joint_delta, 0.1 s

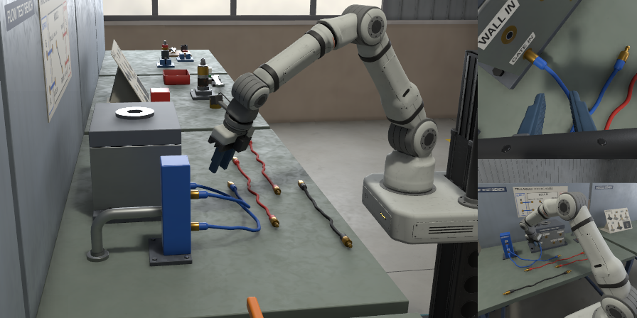R joints -27 31 87 -28 58 87, 646 197 123, 30 -29 -91, -72 -69 -1, 30. Torso joints 426. Camera 784 1684 630, -12 -94 -31, -99 12 1

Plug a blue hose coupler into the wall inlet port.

R530493525490516573500
